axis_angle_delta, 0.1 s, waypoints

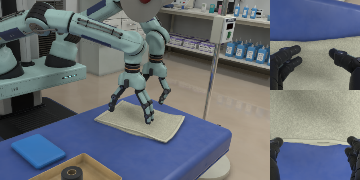R 726 38 76, 2 1 -100, 97 24 2, 152, tips 0 -89 177, 15 87 178, -15 87 179. L 690 228 78, -1 2 -100, 97 24 0, 65, tips 0 45 177, 15 -43 178, -15 -43 178. Camera 1395 -731 569, -60 71 -36, 74 66 7

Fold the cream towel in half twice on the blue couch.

right position: 0.7 1.2 -0.4; rotation: 0.09 -0.99 0.07 4.0; gripper: 12.5; thumb: 0.0 1.4 0.0; index: 0.0 -1.7 0.0; middle: 0.0 -1.6 0.0
left position: 0.0 -0.7 -0.6; rotation: -0.07 0.50 0.86 0.4; gripper: 6.4; thumb: 0.0 -0.1 0.0; index: 0.0 0.1 0.0; middle: 0.0 0.1 0.0
